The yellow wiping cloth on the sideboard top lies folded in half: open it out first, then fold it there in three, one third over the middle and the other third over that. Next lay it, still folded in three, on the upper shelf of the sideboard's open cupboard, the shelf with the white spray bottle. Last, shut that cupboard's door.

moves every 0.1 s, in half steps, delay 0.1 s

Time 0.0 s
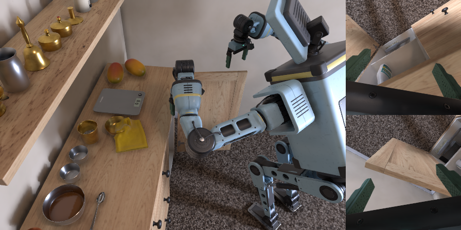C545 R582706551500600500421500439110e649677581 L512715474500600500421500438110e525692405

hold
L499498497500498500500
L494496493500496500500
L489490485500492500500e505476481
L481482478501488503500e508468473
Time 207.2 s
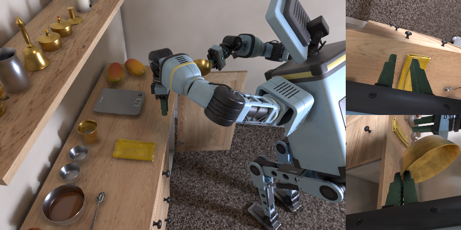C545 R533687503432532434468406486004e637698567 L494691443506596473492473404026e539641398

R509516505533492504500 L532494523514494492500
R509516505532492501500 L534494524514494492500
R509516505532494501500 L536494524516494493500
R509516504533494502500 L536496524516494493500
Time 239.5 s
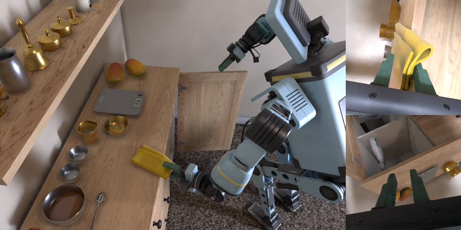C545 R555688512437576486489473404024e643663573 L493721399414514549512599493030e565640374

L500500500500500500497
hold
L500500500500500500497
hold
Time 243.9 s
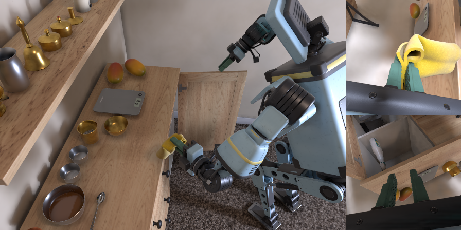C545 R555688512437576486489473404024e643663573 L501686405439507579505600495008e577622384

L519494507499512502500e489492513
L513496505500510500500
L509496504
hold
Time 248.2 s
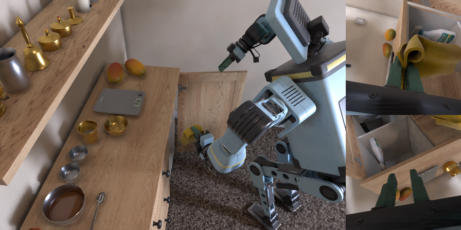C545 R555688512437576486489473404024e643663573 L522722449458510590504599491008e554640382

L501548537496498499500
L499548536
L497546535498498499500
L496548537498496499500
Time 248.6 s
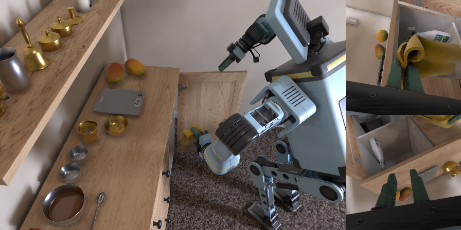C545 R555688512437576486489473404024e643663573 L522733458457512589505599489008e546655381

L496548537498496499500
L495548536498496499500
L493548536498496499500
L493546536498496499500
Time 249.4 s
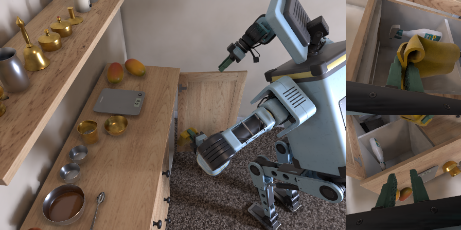C545 R555688512437576486489473404024e643663573 L519753473452514586507599488008e536678385

L489546534498492499500
L488546532498492499500
L485544533498492499500
L481542533498490499500
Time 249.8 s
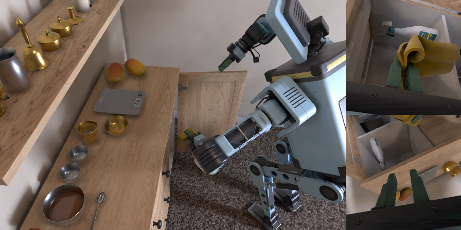C545 R555688512437576486489473404024e643663573 L516763481447515584508599488008e533691390

L476536534498486499500
L473530532500484500500
L473520526500482500500
L472514522500480500500e493528529
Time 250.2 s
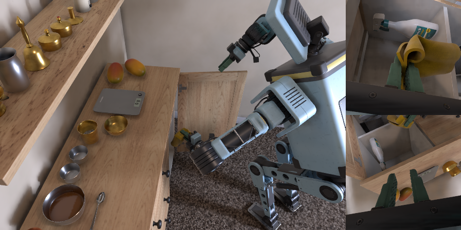C545 R555688512437576486489473404024e643663573 L511770488439515578509599488008e531702396

L474510518502480501500
L475506516501480503500
L475506514501478503500
L478504513502478501500
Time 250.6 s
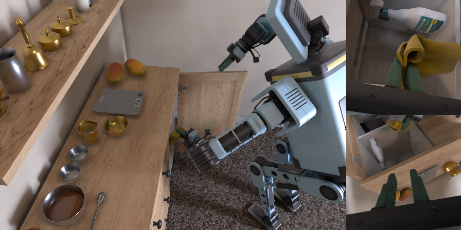C545 R555688512437576486489473404024e643663573 L505772492427513567510599491008e530709402

L478504513502478501500
L479504511503478503500
L479502509503478503500
L481502505501478503500
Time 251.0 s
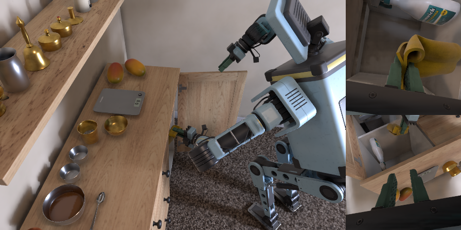C545 R555688512437576486489473404024e643663573 L500773495416511553509599494008e531717409

L480502507501478503500
L479502509501478503500
L478502507502478505500
L479502505502478505500
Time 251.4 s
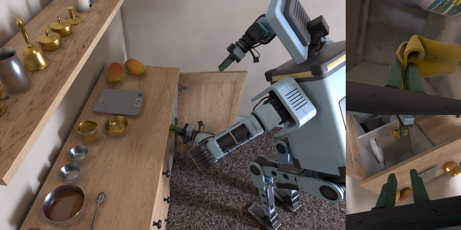C545 R555688512437576486489473404024e643663573 L495774496408508539507600497008e532722415

L479504505501478503500
L479502505501478503500e500518532
L481500504501480503500
L483498504500484504500
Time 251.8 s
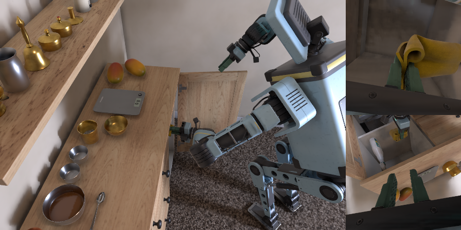C545 R555688512437576486489473404024e643663573 L490774497403506524506600499008e532727422

L486500503501486503500
L490502503501488503500
L491500501501490503500
L496500500
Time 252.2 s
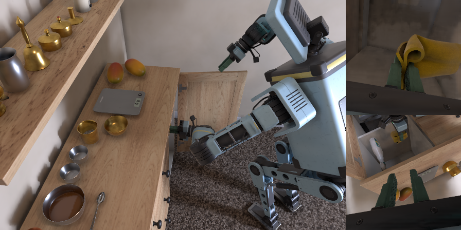C545 R555688512437576486489473404024e643663573 L488774498401504515504600499008e533729426

L496500500500498500500
L498500499500498500500
hold
hold
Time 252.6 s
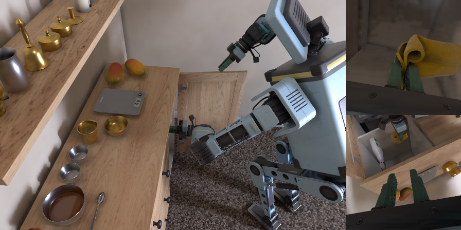C545 R555688512437576486489473404024e643663573 L487774498401504513504600499008e533730426

hold
L497500503
L492500505
L486500509
L481500510
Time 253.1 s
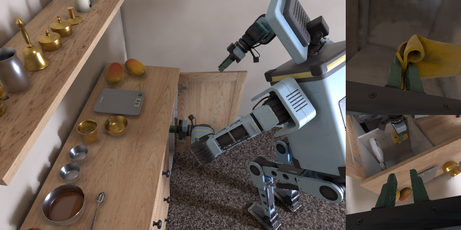C545 R555688512437576486489473404024e643663573 L487774498401504513504600500008e533730427

L476500512
L471502515
L468502516
L466502517500498500500e496496522
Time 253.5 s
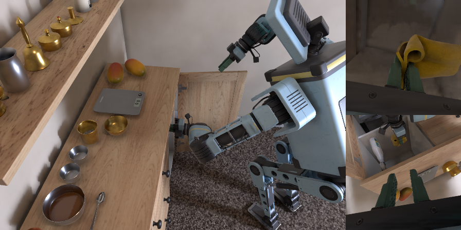C545 R555688512437576486489473404024e643663573 L480775501401503513503600499008e533730430

L464502516
L463502513
L460502508
L460504508
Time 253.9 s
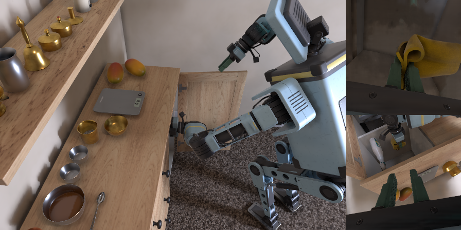C545 R555688512437576486489473404024e643663573 L472775504401503512503600500008e533730434

L460504508
L461504506
L462504505
L462506505
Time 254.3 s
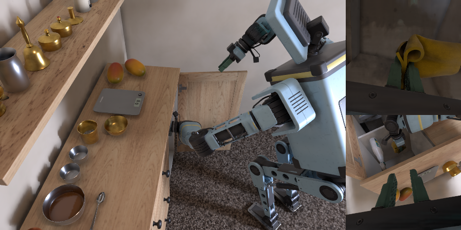C545 R555688512437576486489473404024e643663573 L465776506401503512503600500008e533730437

L462506505
L462506505
L464508503
L469512503e501498526
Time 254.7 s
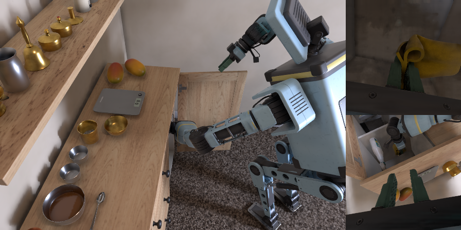C545 R555688512437576486489473404024e643663573 L456777507401503512503600500008e533730442

L478514502
L489516502
L494516500
L497512501
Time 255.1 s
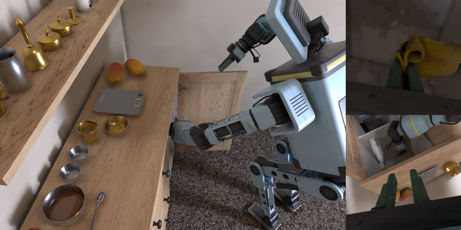C545 R555688512437576486489473404024e643663573 L451780507401503512503600499008e534731447

L502508501
L509506499
L515506499
L518508498501500498500
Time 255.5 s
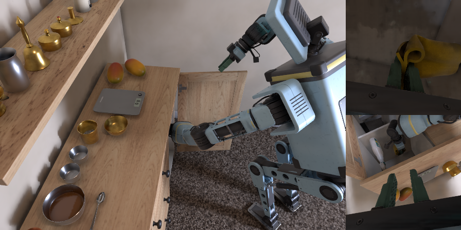C545 R555688512437576486489473404024e643663573 L452783507401504512504600500008e535732447

L519508496
L519506496
L519506496501500498500
L519508496499500497500
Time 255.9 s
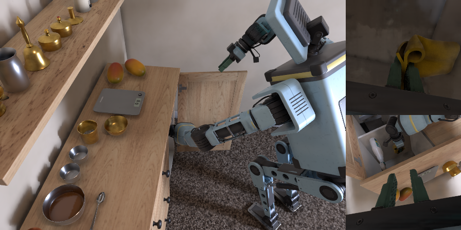C545 R555688512437576486489473404024e643663573 L456784507401505513505600500008e535733445

L519508496
L520510499501500498500
L520510499501500498500
L519510496499500497500
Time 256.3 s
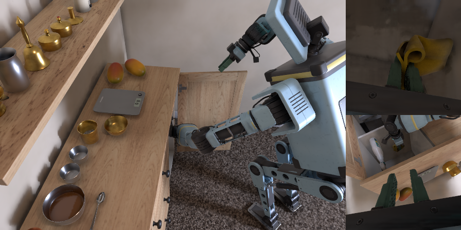C545 R555688512437576486489473404024e643663573 L460786506401506513506600499008e536734443

L514510497499500497500
L510508497501498498500
hold
hold
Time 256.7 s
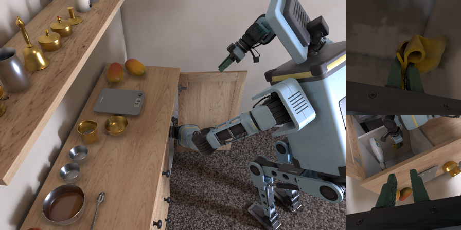C545 R555688512437576486489473404024e643663573 L463788506401508512508600499008e536735442

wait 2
L502502501
L504506501501500498500
L508510501499500497500
L511512500499500497500
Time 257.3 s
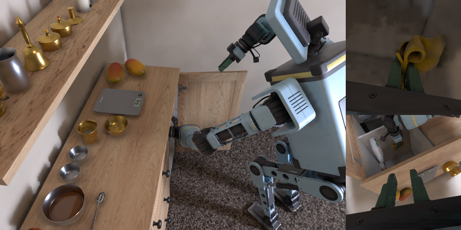C545 R555688512437576486489473404024e643663573 L463789506401509512509600499008e537735442

L516516498500500496500
L517518496500500494500
L514520497500500494500
L514520497500500496500
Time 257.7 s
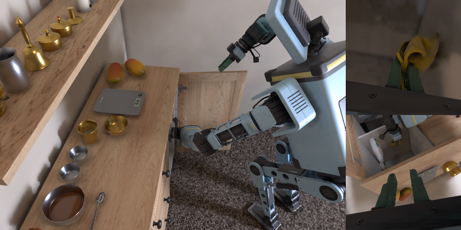C545 R555688512437576486489473404024e643663573 L467792505402513512513599499008e538736442

L515520499500500496500
L515520499498500493500
L513520499499500491500
L511520498498500493500
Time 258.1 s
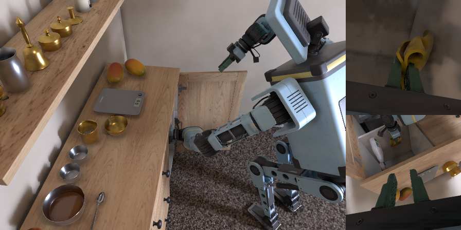C545 R555688512437576486489473404024e643663573 L470797505402517512517599498008e539738441

L511520498498500493500e511510494
L511520498499500491500e512512492
L513522499501500492500e511512494
L513522501500500494500e510512495
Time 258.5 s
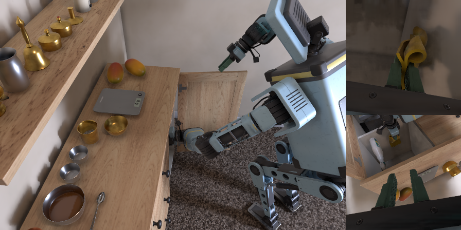C545 R555688512437576486489473404024e643663573 L472801505403523512523597497008e541740440

L513524499498502493500e509510499
L509522499498500493500
L507522498498500493500
L507524498500500494500
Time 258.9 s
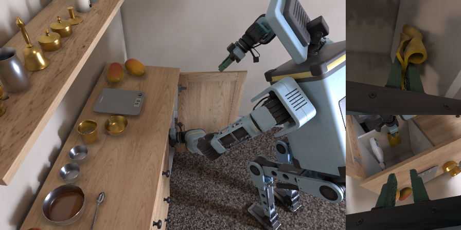C545 R555688512437576486489473404024e643663573 L475805504404527512527596497008e543741441

L507522498500500494500e515514501
L506518500e516514502
L503512499e510508502
L503508499
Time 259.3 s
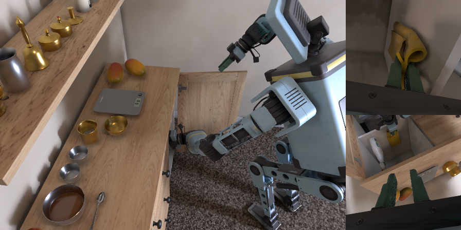C545 R555688512437576486489473404024e643663573 L476810504405530512530595496008e546744441

hold
L500502500
hold
L500502500499500497500
hold
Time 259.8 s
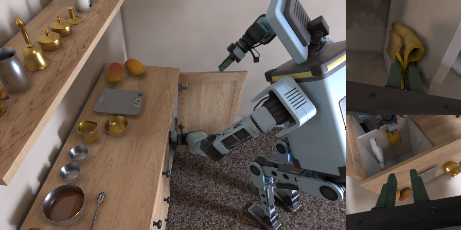C545 R555688512437576486489473404024e643663573 L476811504405530512530595496008e546744441

hold
L500498500500500500516
L499494502
hold
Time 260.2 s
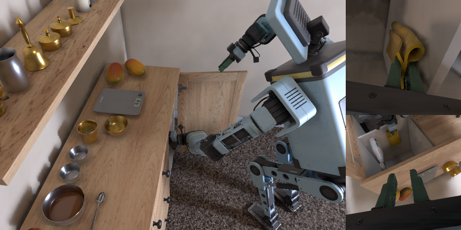C545 R555688512437576486489473404024e643663573 L476809504405530511530595496021e546744441

L504508501
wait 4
L508508501
L513508499
L518508498
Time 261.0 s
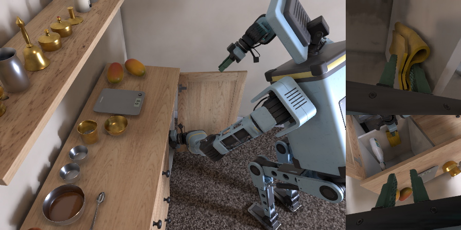C545 R555688512437576486489473404024e643663573 L476809504405529511529596496023e546744441

L520508497
L520508497
L518508498
L515508499
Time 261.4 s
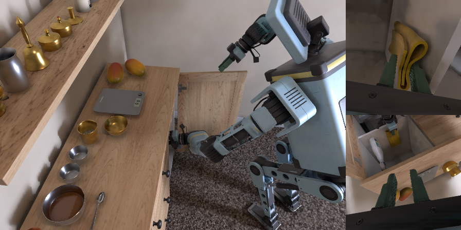C545 R555688512437576486489473404024e643663573 L479809504405529511529596496023e546744439

hold
hold
hold
L509502499
L511498500
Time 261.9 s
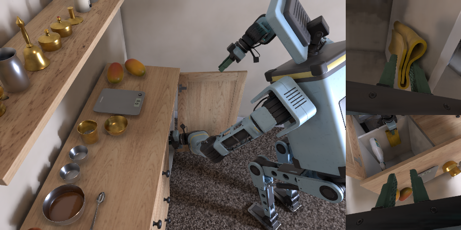C545 R555688512437576486489473404024e643663573 L479809504405529511529596496023e546745439

L513498499
L513496499
L518496498
L522498498
